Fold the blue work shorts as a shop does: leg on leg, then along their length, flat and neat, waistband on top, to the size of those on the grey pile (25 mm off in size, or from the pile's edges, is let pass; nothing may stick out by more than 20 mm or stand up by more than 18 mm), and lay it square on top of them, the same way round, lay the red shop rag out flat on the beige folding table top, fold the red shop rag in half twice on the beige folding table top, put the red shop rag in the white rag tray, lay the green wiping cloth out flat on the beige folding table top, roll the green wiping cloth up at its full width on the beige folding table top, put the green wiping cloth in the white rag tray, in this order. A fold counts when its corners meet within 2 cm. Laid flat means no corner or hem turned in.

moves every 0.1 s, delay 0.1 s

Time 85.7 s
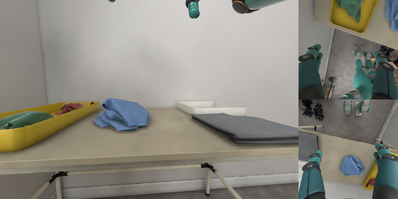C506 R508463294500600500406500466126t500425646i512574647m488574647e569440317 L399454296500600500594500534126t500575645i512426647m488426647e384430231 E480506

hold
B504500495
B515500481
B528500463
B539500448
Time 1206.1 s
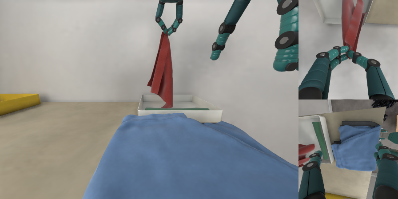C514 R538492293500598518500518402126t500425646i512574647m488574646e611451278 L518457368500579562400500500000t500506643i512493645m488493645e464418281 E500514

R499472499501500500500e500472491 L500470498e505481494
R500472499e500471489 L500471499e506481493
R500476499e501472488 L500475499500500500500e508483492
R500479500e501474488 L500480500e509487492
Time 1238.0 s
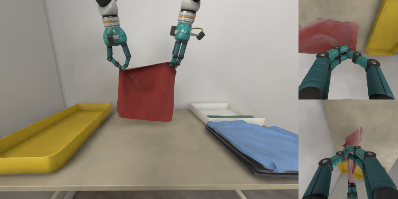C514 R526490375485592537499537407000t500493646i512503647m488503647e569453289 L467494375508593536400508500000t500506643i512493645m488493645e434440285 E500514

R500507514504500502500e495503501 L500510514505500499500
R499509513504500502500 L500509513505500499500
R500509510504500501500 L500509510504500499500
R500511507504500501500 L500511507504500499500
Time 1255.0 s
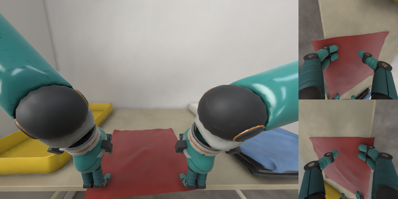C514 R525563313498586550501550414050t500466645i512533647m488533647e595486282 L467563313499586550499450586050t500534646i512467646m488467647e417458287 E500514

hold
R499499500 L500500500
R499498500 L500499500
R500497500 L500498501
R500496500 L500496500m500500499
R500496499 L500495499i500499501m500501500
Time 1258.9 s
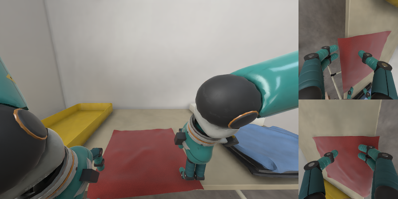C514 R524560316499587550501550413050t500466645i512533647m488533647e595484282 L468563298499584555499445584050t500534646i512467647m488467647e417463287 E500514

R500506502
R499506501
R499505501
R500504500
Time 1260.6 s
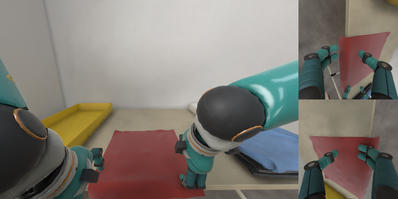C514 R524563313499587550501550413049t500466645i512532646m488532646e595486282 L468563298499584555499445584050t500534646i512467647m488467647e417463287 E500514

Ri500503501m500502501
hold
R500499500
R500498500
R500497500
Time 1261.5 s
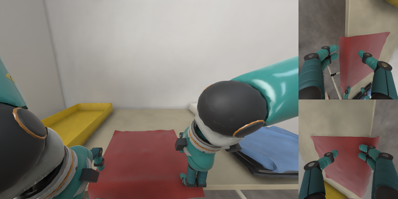C514 R524561313499587550501550413051t500466645i512534647m488533647e595485282 L468562298499584555499445584050t500534646i512467647m488467647e417463287 E500514

R500496493i500499500
R500497489501500500500
R500497487
R500499488501500500500
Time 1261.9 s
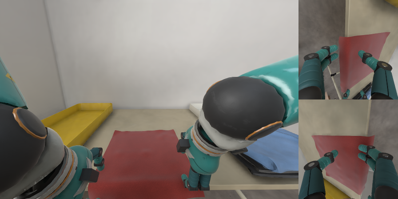C514 R524560310499586551501551414050t500466645i512533646m488533646e595484282 L468562298499584555499445584050t500534646i512467647m488467647e417463287 E500514

R500501489
R500502488501500500500
R500502488502500500500
R500504488
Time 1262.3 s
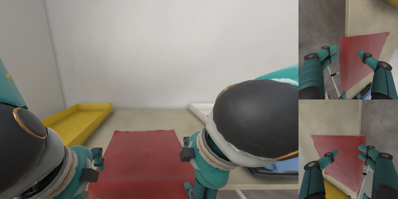C514 R525560305499585553501553415050t500466645i512533646m488533646e595486282 L468562298499584555499445584050t500534646i512467647m488467647e417463287 E500514

R501505488501500500500
R500505489501500500500
R500504492
R500502496
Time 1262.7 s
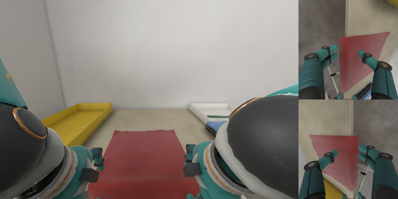C514 R525562300498584554501554416050t500466645i512533646m488533646e595489281 L468562298499584555499445584050t500534646i512467647m488467647e417463287 E500514

hold
hold
L500498503
L500496506e502492500
L501494508
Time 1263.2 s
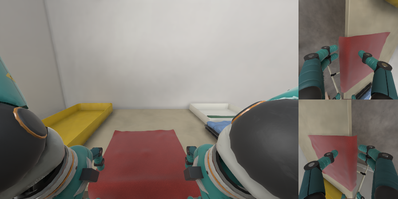C514 R525562299498584554501554416050t500466645i512533646m488533646e595490281 L468562298499584555499445584050t500534646i512467647m488467647e417463287 E500514

L501494510499500500500
L500494512
L500496512499500500500
L500498514498500500500
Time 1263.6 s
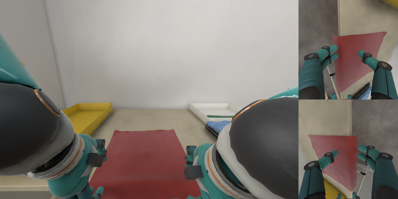C514 R525562299498584554501554416050t500466645i512533646m488533646e595490281 L468559303499584554499446584050t500534646i512467647m488467647e417458287 E500514

L500499515498500500500
L500500514498500500500
L500501513
L499501510499500500500
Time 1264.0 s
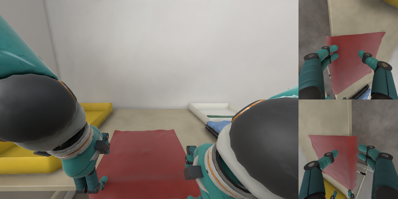C514 R525562299498584554501554416050t500466645i512533646m488533646e595490281 L468559309499586551499449586050t500534646i512467647m488467647e416455286 E500514

L499502506
L500504504
L500507502
L500507502
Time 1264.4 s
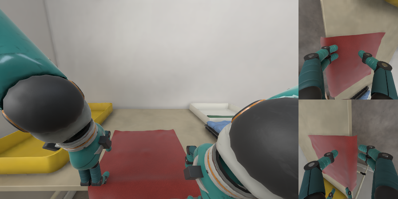C514 R525562299498584554501554416050t500466645i512533646m488533646e595490281 L467560312499586551499449586050t500534646i512467647m488467647e416456286 E500514

L499506501
hold
L500501500
L500500501
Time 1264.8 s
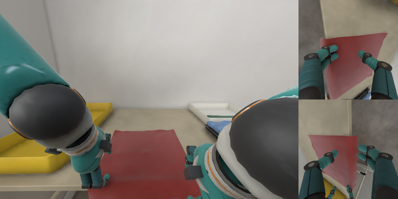C514 R525562299498584554501554416050t500466645i512533646m488533646e595490281 L467562313499586551499449586050t500534646i512467647m488467647e416458286 E500514

L500501501
L500500502
L500500504
L500500506
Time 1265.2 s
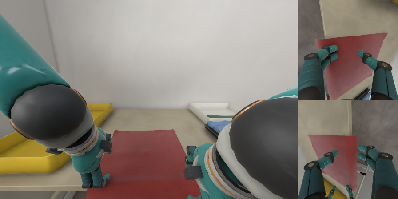C514 R525562299498584554501554416050t500466645i512533646m488533646e595490281 L467563313499586551499449586050t500534646i512467647m488467647e416458287 E500514

L500500506
L500500505
L500500504
hold
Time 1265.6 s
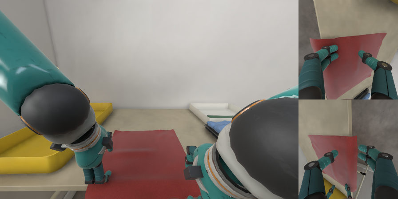C514 R525562299498584554501554416050t500466645i512533646m488533646e595490281 L467563315499586551499449586050t500534646i512467647m488467647e416457287 E500514

hold
hold
hold
L500498500
L500497500
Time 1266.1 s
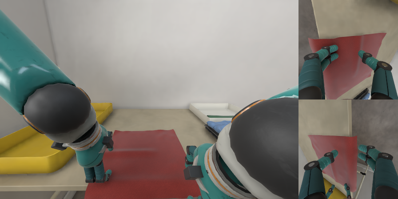C514 R525562299498584554501554416050t500466645i512533646m488533646e595490281 L467562316499586551499449586050t500534646i512467647m488467647e417457287 E500514

L500496501
L500496500
L500497499
L500497498
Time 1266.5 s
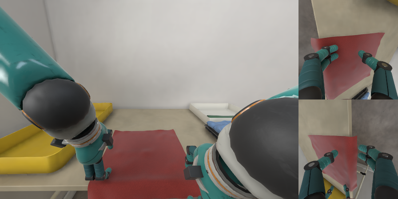C514 R525562299498584554501554416050t500466645i512533646m488533646e595490281 L467561316499586551499449586050t500534646i512467647m488467647e416456286 E500514

L501497495
L501497492
L500498489501500500500
L499498487
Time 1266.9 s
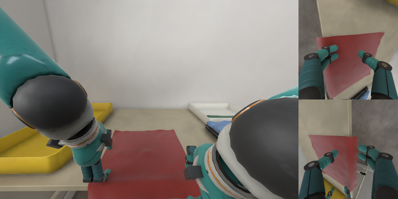C514 R525562299498584554501554416050t500466645i512533646m488533646e595490281 L467559313499586551499449586050t500534646i512467647m488467647e416455286 E500514

L500499486
L500500487501500500500
L500501487
L501501487501500500500
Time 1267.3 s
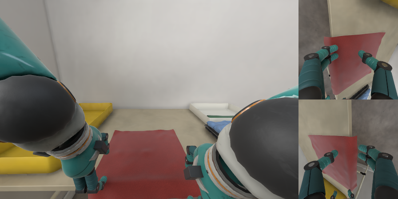C514 R525562299498584554501554416050t500466645i512533646m488533646e595490281 L467559307499585552499448585050t500534646i512467647m488467647e415456286 E500514

L501502488501500500500
L501503489501500500500
L500504489501500500500
L499505489
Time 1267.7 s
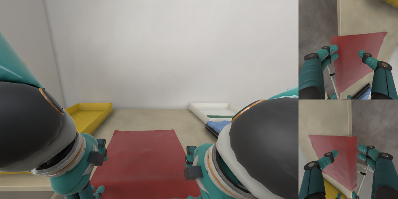C514 R525562299498584554501554416050t500466645i512533646m488533646e595490281 L468560302500584553499447584050t500534646i512467647m488467647e416459287 E500514

L499504490501500500500
L500503492
L500502496501500500500
hold
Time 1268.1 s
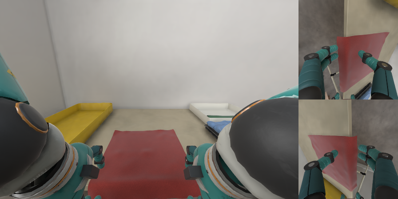C514 R525562299498584554501554416050t500466645i512533646m488533646e595490281 L468562298500584555498445584050t500534646i512467647m488467647e417462287 E500514

hold
hold
R500502501502500500500t500493500i500508500m500508500 L500501501501500500500t500508500i500493500m500493500
R500504502503500500500 L500503502503500500500
R500506502504500500500 L500506502504500500500e507508502
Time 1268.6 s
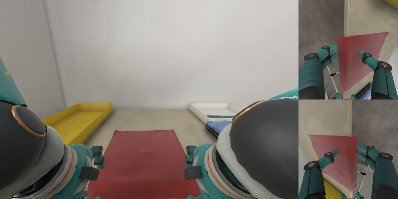C514 R525562299498583555501555417052t500465645i512534646m488534646e595490281 L468562298500583556499444583052t500535646i512466647m488466647e417463287 E500514

R500508503505500500500t500497500i500503500 L500509503505500500500
R501511502505500500500 L500512502505500501500
R500514500504500500500 L500513501503500500500
R500515500503500500500 L500514500503500500500
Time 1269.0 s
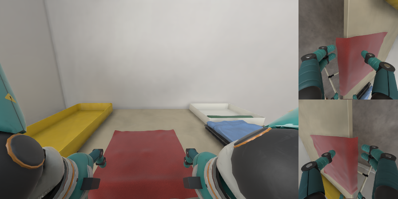C514 R525566301498579561501561421064t500459645i512540646m488540646e594494280 L468566300499579561499439579064t500541646i512460647m488460647e420468288 E500514

R500514500502500500500 L500515500503500500500
R500511501502500500500 L500512500502500500500
R500508503 L499508502
R500506506501500500500 L500505506501500500500
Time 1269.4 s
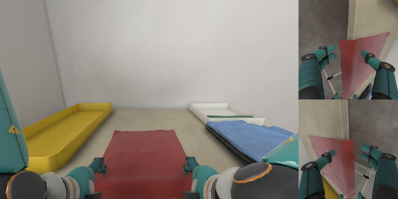C514 R525572301498577564501564423065t500459645i512540646m488540646e593499279 L468572300499577564499436577064t500541646i512460647m488460647e421475289 E500514

R500504508 L500503508
R500501509 L500502509
R500499509 L500500509
R500499508 L500499508
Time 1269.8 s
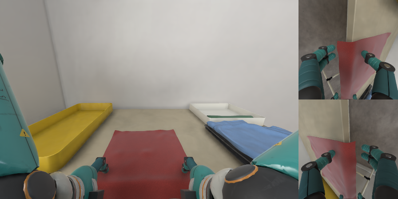C514 R525573304498576564501564424065t500459645i512540646m488540646e593499279 L467573303499576565499435576064t500541646i512460647m488460647e421476289 E500514

R500499508 L500499507
R500499506 L500499506
L500499504
R500498500499500500500 L500497502499500500500
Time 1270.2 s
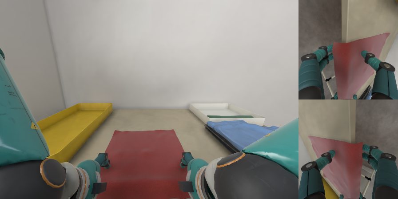C514 R525573307498576564501564424065t500459645i512540646m488540646e593498280 L467573306499576565499435576064t500541646i512460647m488460647e420474289 E500514

R500495500 L500494500
R500492500 L500492500
R500492500499500500500 L500493499499500500500
R500492500 L500493500
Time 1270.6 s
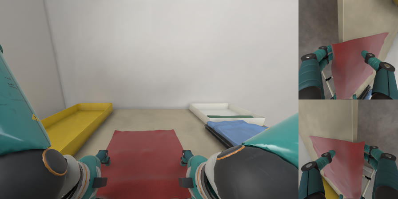C514 R525571307498577564501564423065t500459645i512540646m488540646e593496280 L467571307499577564499436577064t500541646i512460647m488460647e420472289 E500514

R500492500499500500500 L500492501499500500500
R500492500498500500500 L500492500498500500500
R500492500498500500500 L500492499498500500500
R500492501498500500500 L500492500498500500500
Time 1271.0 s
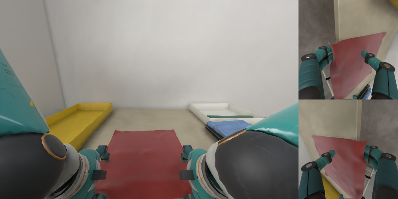C514 R525567307498579562501562421065t500459645i512540646m488540646e594494281 L467567307499578562499438578064t500541646i512460647m488460647e419468288 E500514

R500492501 L500492500
R500492501498500500500 L500492500498500500500
R500493500 L500492501
R500493500498500500500 L500492501498500500500
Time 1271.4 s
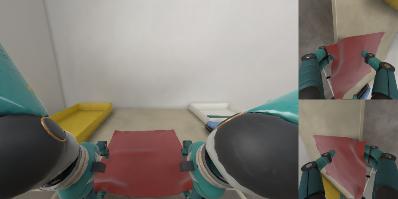C514 R525564308498580560501560420065t500459645i512540646m488540646e595491281 L467564306499580560499440580064t500541646i512460647m488460647e418464288 E500514

R500493501 L500493501498500500500
R500494501499500500500 L500494501
R499496500499500500500 L500496500499500500500
R499497500
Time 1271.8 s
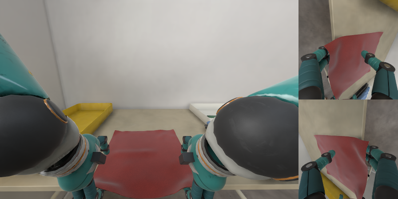C514 R525561308498581558501558419065t500459645i512540646m488540646e595488282 L467561307499581558499442581064t500541646i512460647m488460647e417460287 E500514

hold
hold
hold
R500502497t500505500i500495500m500495500 L500502498t500495500i500505500m500505500
R500504494 L500504495
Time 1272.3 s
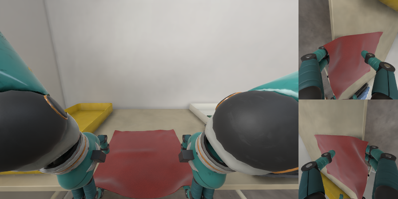C514 R524560308498582558501558418065t500459645i512540646m488540646e595487282 L467560307499582558499442582064t500541646i512460647m488460647e417460287 E500514

R500503495t500505500i500495500 Lt500495500i500505500m500505500
R500501498t500505500i500495500m500495500 L500501499t500495500i500505500m500505500
Rt500501500i500499500m500499500 Lt500497500i500502500m500502500
Rt500505500i500496500m500496500 Lt500493499i500505499m500505499
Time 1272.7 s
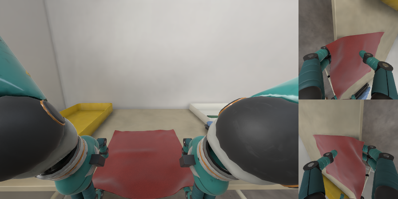C514 R524561306498582558501558418053t500465645i512535647m488535646e595489282 L467561305499581558499442581053t500535646i512466647m488466647e417461287 E500514

Rt500501500i500499500m500499500 Lt500498500i500502500m500502500
Rt500505500i500496500m500496500 L500500499t500497500i500504500m500503500
R500502496t500505500i500495500m500494500 L500502496t500496500i500505500m500505500
R499504493m500490500 L500504494t500495500i500505500
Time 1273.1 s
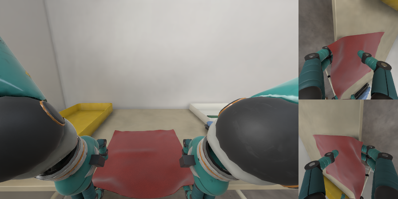C514 R524561306498582558501558418047t500468645i512532647m488532646e595489282 L467561305499581558499442581046t500532645i512469647m488469647e417461287 E500514

R499504495t500505500i500495500m500495500 L500504495t500495500i500505500m500505500
Rt500505500i500495500m500495500 Lt500496500i500505500m500505500e503499501
Ri500495500 Li500502500m500502500
Rt500504499i500497499m500497499 Lt500494499i500505499m500505499
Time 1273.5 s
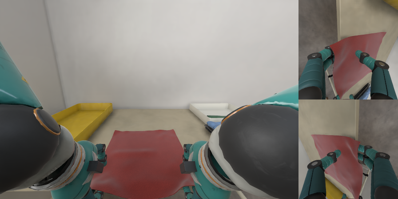C514 R524563304498582558501558418035t500474645i512526647m488525646e594490281 L468563304499582558499442582034t500526645i512475647m488474646e418462288 E500514

Rt500501500i500499500m500501500 Lt500498500i500502500m500501500
Rt500504499i500497499m500497499 Lt500495499i500505499m500504499
R500502497t500503501i500497501m500497501 L500502497t500496500i500504500m500504500
R501504494t500504500i500496500 L500503495i500504500
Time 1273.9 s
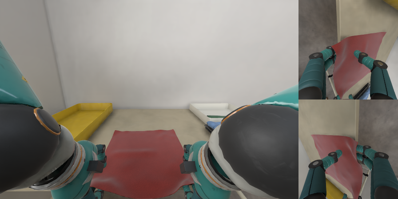C514 R524563304498582558501558418029t500477645i512524646m488523646e594490281 L468563303499582558499442581027t500522645i512479646m488477646e418462288 E500514

Rt500504501i500496501m500497501 Lt500497501i500504501m500503501
Rt500504500i500495500m500495500 Lt500498501m500504501
Rt500501500i500498500m500498500 Li500503500m500504500
Rt500505499i500496499m500496499 Lt500496499i500503499m500503499
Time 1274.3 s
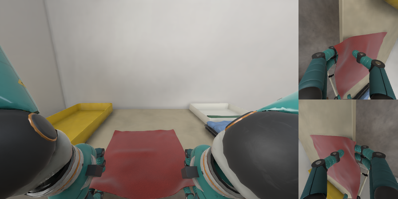C514 R524564302498582558501558418020t500482646i512519647m488519647e594491281 L467563302499582558499442582019t500518646i512483647m488481647e418463288 E500514

Rt500501500i500499500m500499500 Lt500499500i500501500m500502500
Rt500505499i500496499m500496499
Rt500499500i500499500m500499500
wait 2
L500501499
R500500501501500500500 L500501499501500500500
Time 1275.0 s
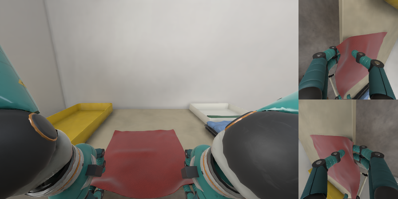C514 R524564302498582558501558418016t500483645i512516646m488516646e594491281 L468563302499582558499442582016t500517646i512484647m488484647e418463288 E500514

R500501503503500500500 L500501500503500500500
R500501503503500500500 L500501500503500500500
R500501502502500500500 L500501500503500500500
R500501502502500500500 L500501500
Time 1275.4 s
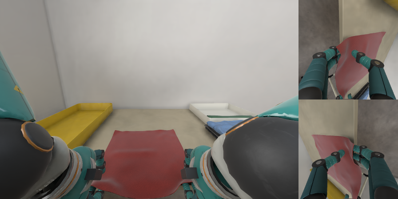C514 R524564304498580560501560420016t500483645i512516646m488516646e594492281 L468564302500579561499439579016t500517646i512484647m488484647e419465288 E500514

hold
hold
hold
R500501497t500504500i500496500m500496500 L500502497t500495500i500506500m500505500
R500503495e497501501 L499503494
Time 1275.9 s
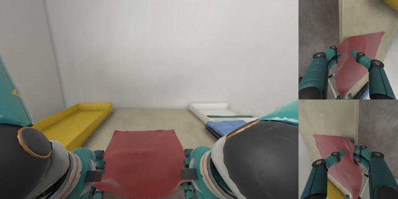C514 R524564304498579561501562421016t500483645i512516646m488516646e594492281 L468564302499579562499438579016t500517646i512484647m488484647e419466288 E500514

R500503496t500504500i500496500m500496500 L499502495t500495500i500506500m500505500
Rt500504500i500496500m500496500 Lt500495500i500506500m500506500
Rt500504500i500496500m500496500 Lt500495500i500506500m500506500
Rt500504500i500496500m500496500 Lt500495500i500506500m500506500
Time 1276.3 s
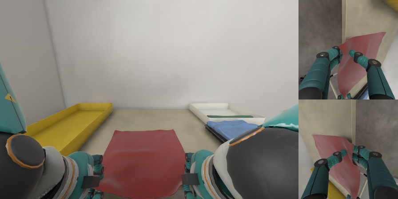C514 R524565303498579562501562421006t500488645i512511646m488511646e593493281 L467565301499579562499438579003t500510646i512491647m488490647e419467288 E500514

Rt500504500i500496500m500496500 Lt500495500i500506500m500506500
Rt500504500i500495500m500496500 Lt500494499i500507499m500506499
Rt500504500m500495500 Lt500493499m500507499
Rt500506500i500495500m500494500 Lt500495498i500505498m500505498
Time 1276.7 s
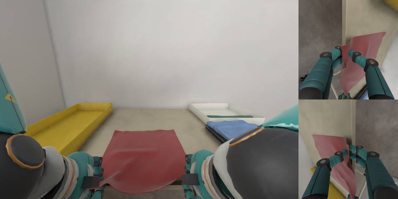C514 R524565302498579561501561421000t500491646i512508647m488509647e593493281 L467565300499579562499438579000t500508647i512495648m488494648e419467288 E500514

Rt500502499i500494499m500493499 Lt500490496i500509496m500508496
Ri500493499m500492499 Lt500486493i500513494m500512494
Rt500507497i500495497m500494497 Lt500485493m500513494
Rt500512495i500493496m500493496
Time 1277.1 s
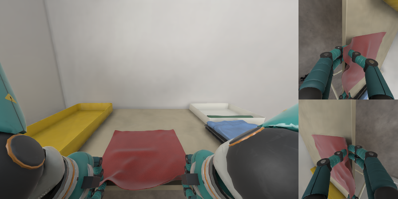C514 R524565302498579561501561421000t500489647i512506648m488506648e593493281 L467565300499579562499438579000t500507647i512495648m488494648e419467288 E500514

Rt500517493i500491495m500490494
Ri500489495
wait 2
R500498500 L500499500
R500497501499500500500 L500497501499500500500
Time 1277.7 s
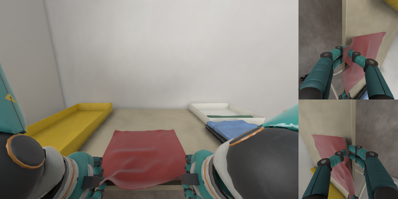C514 R524565302498579561501561421000t500491647i512507647m488508648e593493281 L467565300499579562499438579000t500507647i512495648m488494648e419467288 E500514

R500495502497500500500 L500494502497500500500
R500494502497500500500 L500493502497500500500
R500493502497500500500 L500493503497500500500
R500492503496500500500 L500493503496500500500
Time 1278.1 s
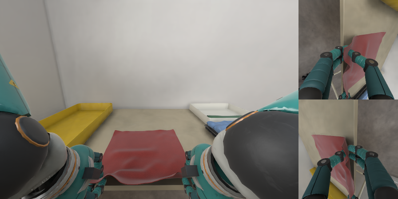C514 R525563303498581559501559419000t500491647i512507647m488508648e594490282 L467562301499581559499441581000t500507647i512495648m488494648e418464288 E500514

R501491504495500500500 L500492504495500500500
R501491504494500500500 L499491504494500500500
R500490504493500500500 L500490504493500500500
R500489505492500500500 L500490504492500500500
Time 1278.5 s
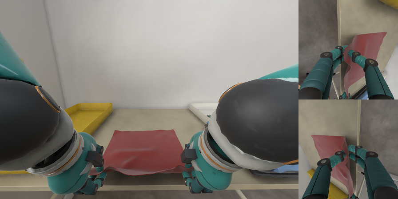C514 R525559305498586552501552414000t500491647i512507647m488508648e595485282 L467559303499585552499448585000t500507647i512495648m488494648e416457286 E500514

R500488506492500500500 L500491504492500500500
R499488506492500500500 L500491505492500500500
R500489506492500499500 L500491506492500500500
R500490506492500499500 L500491506492500500500
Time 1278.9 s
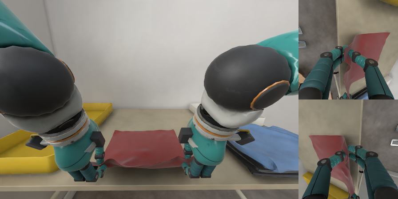C514 R524554307499591541501541409000t500491647i512507647m488508648e596479282 L467555304500591541499459591000t500507647i512495648m488494648e415449284 E500514

R500491507491500500500 L500492506491500500500
R500492507490500500500 L500492506489500500500e505483495
R500492507489500500500 L500492507489500500500
R500491507489500500500 L500492508489500500500
